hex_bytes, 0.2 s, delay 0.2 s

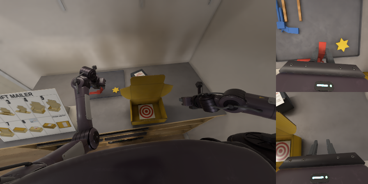R 301 525 312, -6 82 57, 100 0 10, 30. L -284 568 445, 0 97 26, 100 0 0, 23. Base. Head -9 54. Camera 1441, 0 82 58, 100 0 0

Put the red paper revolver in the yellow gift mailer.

800800800800800800BAE75A85F7478057F97E1D7C800800800800800
